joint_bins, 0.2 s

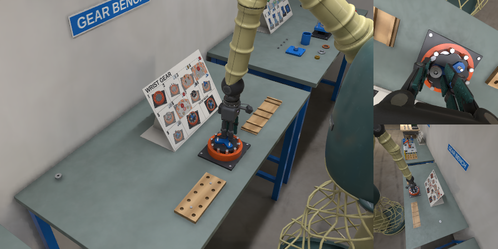R joints 137 -9 3 130 33 -8 169, 537 -167 81, -1 0 -100, 23 97 -1, 35. Torso joints 737. Base. Camera 456 971 1019, 18 -76 -62, -98 -22 -1

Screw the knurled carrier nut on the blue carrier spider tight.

128 128 128 128 126 128 125 79 128 128 128 128
